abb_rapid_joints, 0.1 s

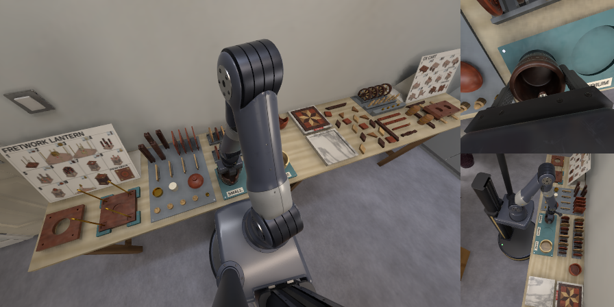R joints -15 39 123 0 18 8, 335 75 855, 0 0 -100, 13 -99 0, 90. Torso joints 552. Base. Head -12 57. Camera 9 140 1564, 53 -11 -84, -20 -98 0
MoveAbsJ [-15.1,39.4,122.6,0.3,17.7,7.6], vmax, fine, tool0;
g_MoveTo 90.2;
Set_torso [551.8];
Set_base [0.0,0.0,0.0];
Set_head [-11.6,57.3];

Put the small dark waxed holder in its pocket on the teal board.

MoveAbsJ [-15.0,40.1,122.6,0.3,17.1,7.5], vmax, fine, tool0;
g_MoveTo 80.2;
Set_base [0.1,-0.1,0.0];
